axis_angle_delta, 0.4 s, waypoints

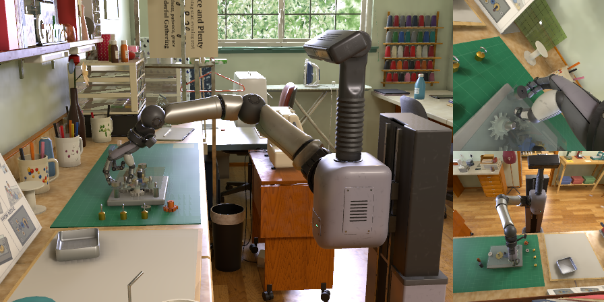R 637 -219 70, 0 0 -100, 100 0 0, 35, tips 13 19 104, 22 68 106, 6 64 106, -8 34 55. Base. Camera 429 1218 496, -6 -97 -23, -100 6 0

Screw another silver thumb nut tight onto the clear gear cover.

position: 2.8 1.3 -0.1; rotation: 0.18 0.32 -0.93 0.4; gripper: 2.9; thumb: 0.0 0.0 0.0; index: -0.2 -0.8 -0.1; middle: 0.0 -0.4 -0.1; ring: 0.0 0.0 0.0
base: 0.0 -0.1 -0.1
